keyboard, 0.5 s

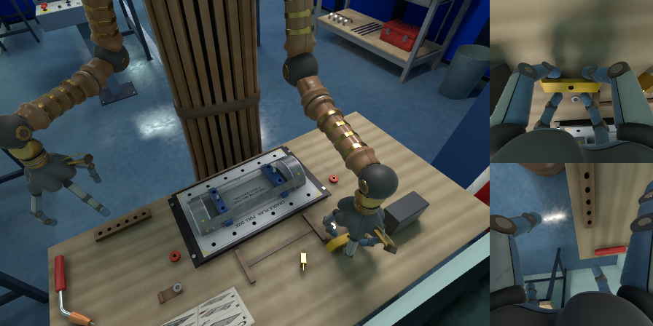R -575 663 464, 0 100 0, -45 0 -89, 149, tips 0 -84 179, 144 0 159, 0 85 179, -146 0 158. L 270 780 366, 0 100 0, -39 0 -92, 63, tips 0 41 179, 41 0 179, 0 -41 179, -41 0 179. Base. Camera 813, -5 75 66, 100 6 0

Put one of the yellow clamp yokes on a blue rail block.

L> x12 thumb 0 -7 0 index -8 0 0 middle 0 6 0 ring 6 0 0
